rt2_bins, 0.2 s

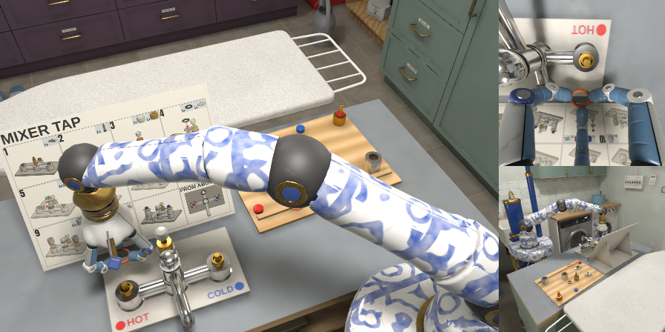R 418 511 91, 0 0 -100, 50 87 0, 27, tips 0 -24 132, 18 10 132, -17 11 132. Base. Camera -121 432 853, 64 -22 -73, -35 -94 -3

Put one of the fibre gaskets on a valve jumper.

0 114 130 141 127 129 115 233 128 128 128 128 128 128 128 128 128 128 128 128
